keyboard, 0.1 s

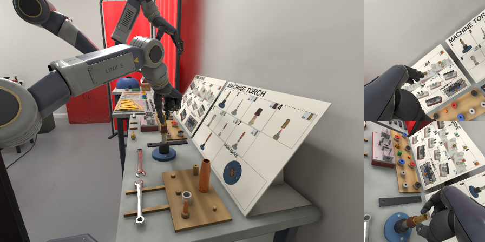R -55 181 570, 0 100 0, 42 0 91, 9, tips 14 30 124, 17 64 125, 7 44 71, -10 41 63, -21 40 56. L -64 -53 818, 0 100 0, -97 0 -23, 96, tips 15 12 123, 21 -106 124, 4 -106 125, -13 -107 122, -28 -104 102. Base. Camera 328, 1 32 95, 100 -4 0

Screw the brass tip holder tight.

R> x6 thumb -3 3 0 index 3 -2 0
